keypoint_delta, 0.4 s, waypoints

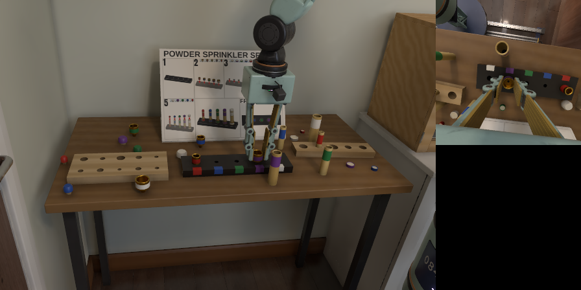R 149 512 905, 0 100 0, -99 0 -17, 32. Base. Camera 1368, 3 48 87, 100 -6 0

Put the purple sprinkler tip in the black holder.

R500505500491500499510500502 B500500500
